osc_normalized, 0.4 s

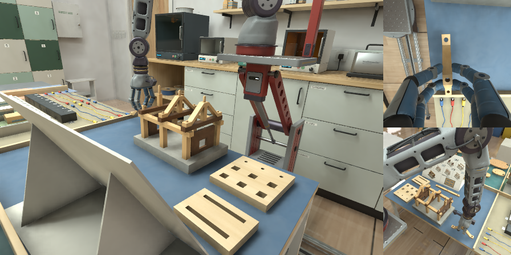R 532 -318 77, 0 0 -100, 100 5 0, 11, tips 18 -13 146, 18 14 146, -18 15 146, -18 -13 146. Base. Camera 1093 470 356, -70 -62 -36, -67 74 3

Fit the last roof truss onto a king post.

[0.025, 0.018, 0.312, -0.004, -0.004, 0.199, 1.00, 0.000, 0.000, 0.000, 0.000, 0.000, 0.000, 0.000, 0.000, 0.000, 0.000, 0.000, 0.000, 0.000, 0.000, 0.000]
